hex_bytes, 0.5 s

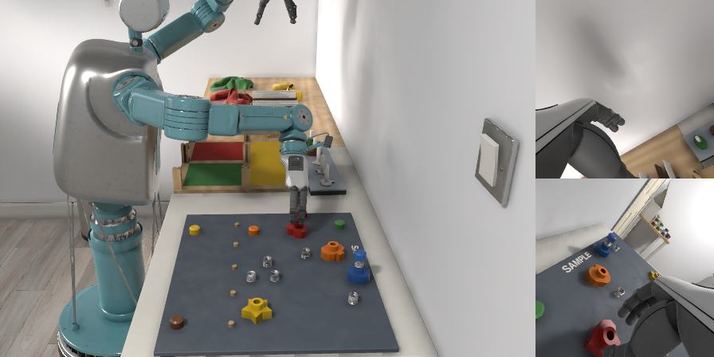R 71 590 1117, 0 100 -3, -6 -3 -100, 41, tips 15 19 124, 21 75 126, 4 75 125. L 24 238 1756, 0 100 0, -97 0 -25, 96, tips 15 12 123, 21 -106 124, 4 -106 125. Base. Camera 652, 0 41 91, 100 0 0

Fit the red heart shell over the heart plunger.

8137F889B80080080091F800800800800800800800800800800800800800800800000800800800800800800800800800800800800
